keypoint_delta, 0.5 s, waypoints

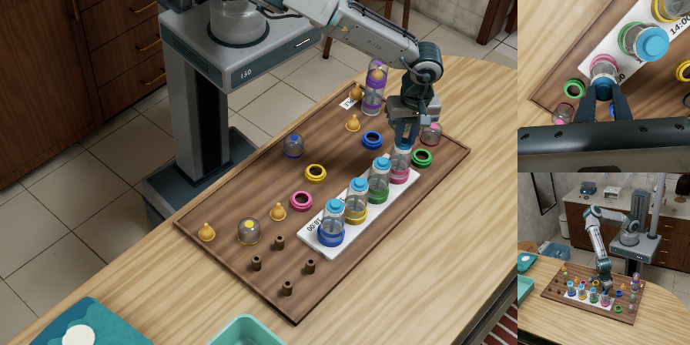R 349 1108 1065, 0 100 0, -99 0 -11, 21. Base. Camera 1260, 1 76 65, 100 -1 0

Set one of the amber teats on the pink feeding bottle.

R500493500511500502489500500 B500500500
